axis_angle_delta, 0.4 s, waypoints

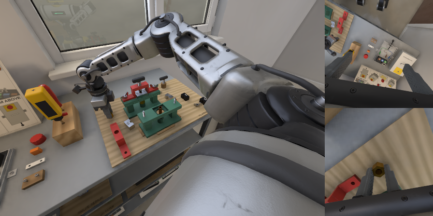R 530 -173 35, 0 0 -100, 81 -59 0, 24. L 405 161 505, 0 0 -100, 0 100 0, 110. Base. Head -48 44. Camera 95 -61 428, 49 -53 -69, -74 -67 0

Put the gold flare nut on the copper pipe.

right position: 0.0 0.0 1.3; rotation: 0.99 -0.13 0.07 0.7; gripper: 0.0
left position: 0.0 0.0 0.0
head: 0.3 -0.1
